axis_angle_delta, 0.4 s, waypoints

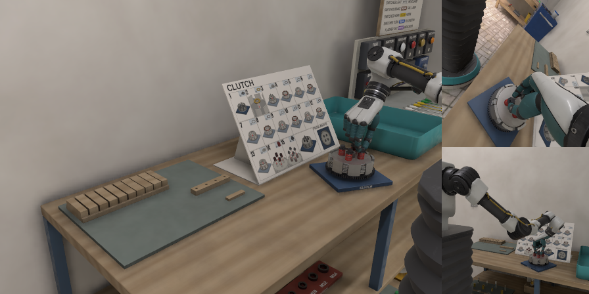R 470 -394 101, 0 0 -100, 7 100 0, 6, tips 15 32 124, 15 63 125, 6 44 75, -10 40 66, -22 39 60. Base. Camera -14 593 512, 68 -63 -37, -68 -73 -1

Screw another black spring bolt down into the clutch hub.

position: 0.0 -0.1 -0.1; rotation: 0.01 0.01 -1.00 12.9; gripper: 0.3; thumb: 0.0 0.1 0.0; index: 0.0 -0.4 0.0; middle: 0.0 -0.1 -0.1; ring: 0.0 0.0 0.0; little: 0.0 0.0 0.0
base: 0.0 -0.1 0.0
